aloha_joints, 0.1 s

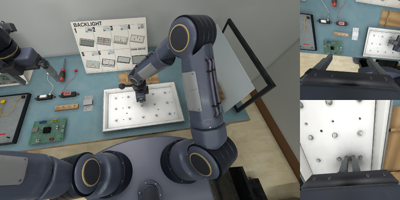R joints -24 57 0 102 -33 35 -36, 423 -13 26, 0 0 -100, 100 -1 0, 11. L joints 2 3 -5 94 -20 81 -4, 388 340 334, 0 0 -100, 0 -100 0, 110. Torso joints 541. Base. Head -8 62. Camera 36 -8 736, 47 -7 -88, -15 -99 0
[0.032, 0.058, -0.089, 1.644, -0.347, 1.406, -0.068, 1.00, -0.425, 0.987, -0.005, 1.779, -0.575, 0.606, -0.626, 0.10, 0.541, 0.000, 0.000, 0.000, -0.148, 1.079]

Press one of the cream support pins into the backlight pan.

[0.032, 0.057, -0.088, 1.645, -0.347, 1.407, -0.068, 1.00, -0.424, 0.989, -0.006, 1.779, -0.575, 0.605, -0.626, 0.24, 0.541, 0.000, 0.000, 0.000, -0.147, 1.078]
